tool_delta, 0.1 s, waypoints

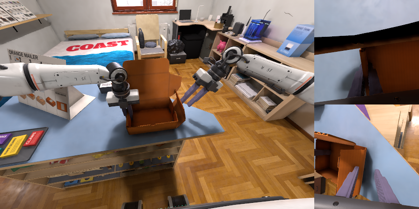R 145 384 385, -52 85 -8, 84 53 13, 43. L -144 454 343, 0 100 0, 99 0 16, 9. Base. Head -6 46. Camera 471, 0 72 69, 100 0 0

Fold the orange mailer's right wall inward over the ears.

R500477516500499500508 L499500506500499500498 B500500500 E497499
